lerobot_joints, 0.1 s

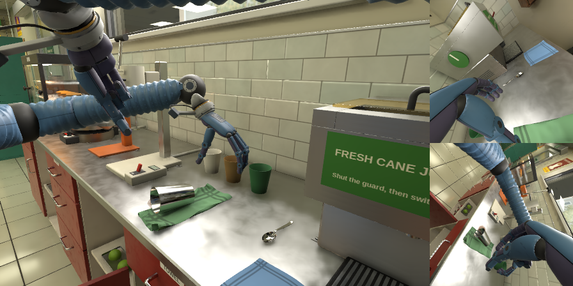R joints 110 5 -78 122 69 -83 43, 413 249 1210, 40 -15 -91, 34 94 0, 12, tips 17 22 144, 15 64 142, 6 34 81, -9 32 71. L joints 79 59 -68 101 104 -69 -32, 715 309 1040, 0 0 -100, -34 94 0, 116, tips 15 26 139, 23 -109 143, 6 -106 144, -11 -103 138. Torso joints 380. Camera 224 -176 1301, 67 69 -27, 72 -70 1
{"right_j1.pos": 110.2, "right_j2.pos": 5.1, "right_j3.pos": -78.5, "right_j4.pos": 122.3, "right_j5.pos": 69.5, "right_j6.pos": -82.6, "right_j7.pos": 43.3, "right_grip.pos": 11, "right_thumb_x.pos": 16.7, "right_thumb_y.pos": 21.7, "right_thumb_z.pos": 144.5, "right_index_x.pos": 15.2, "right_index_y.pos": 64.0, "right_index_z.pos": 142.4, "right_middle_x.pos": 6.1, "right_middle_y.pos": 34.4, "right_middle_z.pos": 81.0, "right_ring_x.pos": -9.0, "right_ring_y.pos": 31.7, "right_ring_z.pos": 70.6, "left_j1.pos": 78.6, "left_j2.pos": 59.4, "left_j3.pos": -68.4, "left_j4.pos": 101.2, "left_j5.pos": 104.1, "left_j6.pos": -69.2, "left_j7.pos": -32.0, "left_grip.pos": 100, "left_thumb_x.pos": 15.1, "left_thumb_y.pos": 26.4, "left_thumb_z.pos": 138.6, "left_index_x.pos": 22.8, "left_index_y.pos": -109.4, "left_index_z.pos": 142.6, "left_middle_x.pos": 5.9, "left_middle_y.pos": -105.8, "left_middle_z.pos": 143.6, "left_ring_x.pos": -10.5, "left_ring_y.pos": -103.2, "left_ring_z.pos": 138.1, "t1.pos": 380.1}

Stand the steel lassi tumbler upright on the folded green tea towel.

{"right_j1.pos": 110.2, "right_j2.pos": 5.1, "right_j3.pos": -78.5, "right_j4.pos": 122.3, "right_j5.pos": 69.5, "right_j6.pos": -82.6, "right_j7.pos": 43.3, "right_grip.pos": 10, "right_thumb_x.pos": 15.5, "right_thumb_y.pos": 18.9, "right_thumb_z.pos": 143.5, "right_index_x.pos": 14.9, "right_index_y.pos": 64.3, "right_index_z.pos": 142.3, "right_middle_x.pos": 6.2, "right_middle_y.pos": 34.3, "right_middle_z.pos": 81.5, "right_ring_x.pos": -9.0, "right_ring_y.pos": 31.9, "right_ring_z.pos": 70.2, "left_j1.pos": 78.6, "left_j2.pos": 59.4, "left_j3.pos": -68.4, "left_j4.pos": 101.1, "left_j5.pos": 104.1, "left_j6.pos": -69.2, "left_j7.pos": -32.0, "left_grip.pos": 99, "left_thumb_x.pos": 15.1, "left_thumb_y.pos": 21.4, "left_thumb_z.pos": 140.6, "left_index_x.pos": 22.8, "left_index_y.pos": -103.4, "left_index_z.pos": 142.6, "left_middle_x.pos": 5.9, "left_middle_y.pos": -102.8, "left_middle_z.pos": 142.6, "left_ring_x.pos": -10.5, "left_ring_y.pos": -103.2, "left_ring_z.pos": 137.1, "t1.pos": 380.1}
